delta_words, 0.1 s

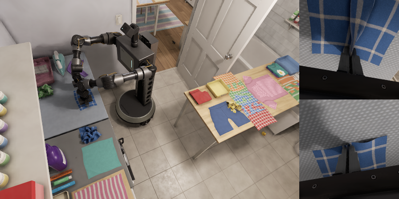R -544 1384 1021, 0 100 0, 89 0 46, 3. L -447 1384 834, -1 100 0, 89 1 46, 2. Base. Camera 2238, 8 83 56, 100 -9 0

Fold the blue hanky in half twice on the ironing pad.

R up 5 tipaway 0 open 1 L up 5 tipaway 0 open 1 B500500500
